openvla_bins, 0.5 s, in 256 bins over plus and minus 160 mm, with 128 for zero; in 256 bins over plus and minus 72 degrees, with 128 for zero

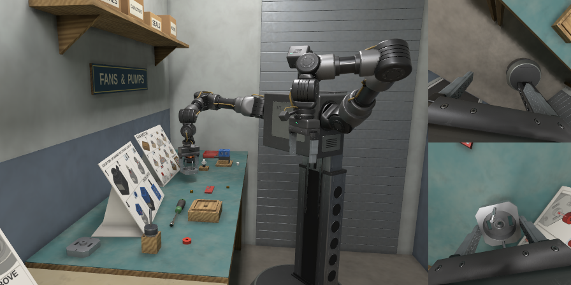R -136 141 1828, 0 98 18, -86 10 -51, 80. L 286 41 1089, 0 98 19, -29 -18 94, 110. Base. Camera 1344, 0 -98 -19

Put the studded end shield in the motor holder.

129 119 126 128 128 128 162 128 128 128 128 128 128 255 128 128 128
